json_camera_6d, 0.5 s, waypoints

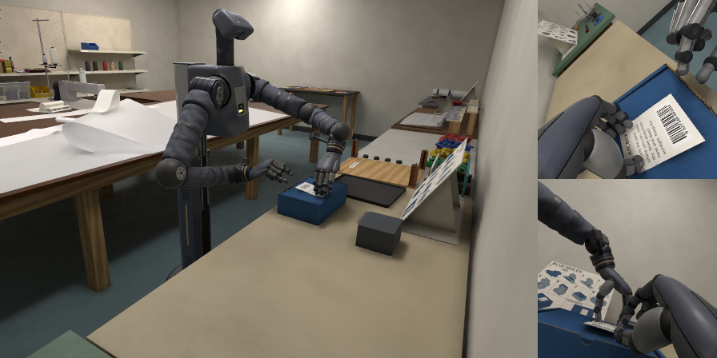R 68 -7 1305, 89 46 4, 38 -69 -62, 10, tips 15 29 125, 15 65 126, 6 43 74, -10 40 66, -21 39 59. L 191 37 1266, -3 95 32, 51 -27 82, 41, tips 15 -19 124, 21 -75 125, 4 -74 125, -13 -75 122, -27 -77 109. Base. Camera 1347, 3 -94 -34
{"right": {"position": [0.068, -0.007, 1.305], "rotation": [0.260, -0.561, 0.786, 0.384, -0.687, -0.617], "gripper": 0.010, "thumb": [0.015, 0.029, 0.125], "index": [0.015, 0.065, 0.126], "middle": [0.006, 0.043, 0.074], "ring": [-0.010, 0.040, 0.066], "little": [-0.021, 0.039, 0.059]}, "left": {"position": [0.191, 0.037, 1.266], "rotation": [-0.858, -0.189, 0.478, 0.513, -0.265, 0.816], "gripper": 0.041, "thumb": [0.015, -0.019, 0.124], "index": [0.021, -0.075, 0.125], "middle": [0.004, -0.074, 0.125], "ring": [-0.013, -0.075, 0.122], "little": [-0.027, -0.077, 0.109]}, "base": [0.000, 0.000, 0.000]}

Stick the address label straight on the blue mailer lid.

{"right": {"position": [0.007, -0.028, 1.216], "rotation": [0.259, -0.562, 0.785, 0.384, -0.686, -0.618], "gripper": 0.010, "thumb": [0.015, 0.029, 0.124], "index": [0.015, 0.065, 0.126], "middle": [0.006, 0.044, 0.074], "ring": [-0.010, 0.040, 0.065], "little": [-0.021, 0.039, 0.060]}, "left": {"position": [0.192, 0.049, 1.272], "rotation": [-0.856, -0.196, 0.478, 0.516, -0.272, 0.812], "gripper": 0.026, "thumb": [0.014, -0.025, 0.124], "index": [0.021, -0.072, 0.125], "middle": [0.004, -0.077, 0.127], "ring": [-0.013, -0.074, 0.122], "little": [-0.027, -0.077, 0.109]}, "base": [0.000, 0.000, 0.000]}
